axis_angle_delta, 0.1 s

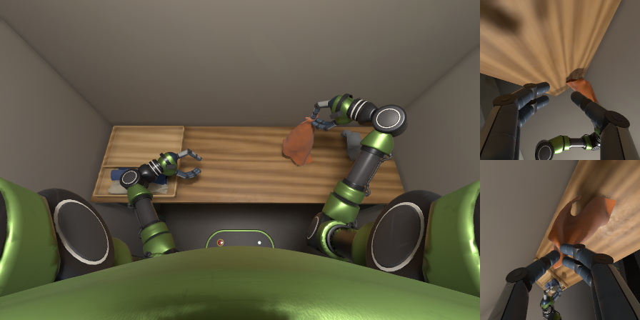R 525 -269 308, 32 38 -87, -71 -50 -49, 1, tips 0 -8 145, 12 9 146, -12 10 146. L 418 175 140, 20 -82 -54, 79 -19 58, 32, tips 0 25 145, 12 -24 147, -12 -24 147. Base. Head 0 66. Camera 92 0 918, 41 0 -91, 0 -100 0

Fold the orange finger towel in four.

right position: -0.7 3.9 1.9; rotation: 0.65 -0.71 0.29 7.0; gripper: 0.0; thumb: 0.0 2.7 -1.8; index: 0.0 -2.1 -1.0; middle: 0.0 -2.1 -1.0
left position: 0.0 0.0 0.0; gripper: 3.2; thumb: 0.0 0.1 0.0; index: 0.0 0.0 0.0; middle: 0.0 -0.1 0.0
base: 0.0 0.0 0.0
head: 0.1 0.0
